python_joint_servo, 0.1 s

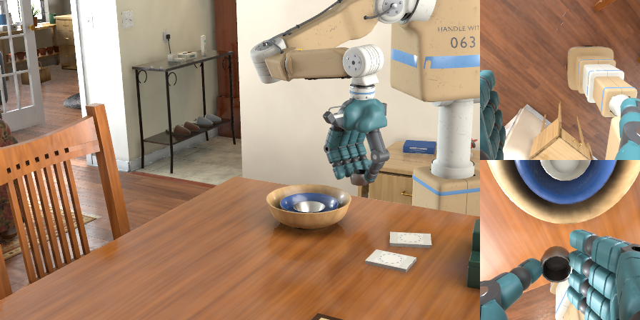R joints -6 68 125 -112 99 10, 320 -433 104, -1 -1 -100, -94 -35 2, 33, tips 0 -37 179, 43 22 183, 14 23 183, -14 22 183, -43 22 183. L joints 24 132 129 -43 84 -55, 283 337 434, 0 0 -100, 0 -100 0, 156, tips 0 97 180, 43 -93 183, 14 -93 183, -14 -93 183, -43 -93 183. Torso joints 731. Camera 1868 -1067 641, -93 20 -29, 22 97 -4
right.servo_j([-0.101, 1.179, 2.182, -1.954, 1.727, 0.175])
right.gripper.move(0.033)
right.move_thumb(0.000, -0.037, 0.179)
right.move_index(0.043, 0.022, 0.183)
right.move_middle(0.014, 0.023, 0.183)
right.move_ring(-0.014, 0.022, 0.183)
right.move_little(-0.043, 0.022, 0.183)
left.servo_j([0.411, 2.298, 2.250, -0.750, 1.472, -0.964])
left.gripper.move(0.156)
left.move_thumb(0.000, 0.097, 0.180)
left.move_index(0.043, -0.093, 0.183)
left.move_middle(0.014, -0.093, 0.183)
left.move_ring(-0.014, -0.093, 0.183)
left.move_little(-0.043, -0.093, 0.183)
torso.move(0.731)

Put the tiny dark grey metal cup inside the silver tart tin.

right.servo_j([-0.128, 1.381, 2.035, -1.789, 1.564, 0.127])
right.gripper.move(0.018)
right.move_thumb(0.000, -0.019, 0.174)
right.move_index(0.043, 0.015, 0.181)
right.move_middle(0.014, 0.015, 0.181)
right.move_ring(-0.014, 0.013, 0.180)
right.move_little(-0.043, 0.015, 0.181)
left.servo_j([0.412, 2.299, 2.250, -0.749, 1.472, -0.964])
